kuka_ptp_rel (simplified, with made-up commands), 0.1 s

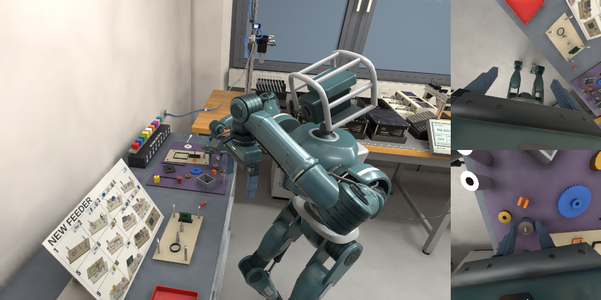R joints 76 118 -96 124 -95 71 -62, 207 -500 40, -1 0 -100, 93 -37 -1, 40. L joints 117 27 -76 89 -64 115 -109, 403 105 381, 0 0 -100, 0 -100 0, 110. Torso joints 363. Base. Camera 721 656 824, -39 -79 -48, -91 41 5

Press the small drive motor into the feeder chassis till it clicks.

R: PTP_REL {A1 -0.18, A2 -0.09, A3 -0.42, A4 -0.19, A5 -0.22, A6 -0.56, A7 -0.07}
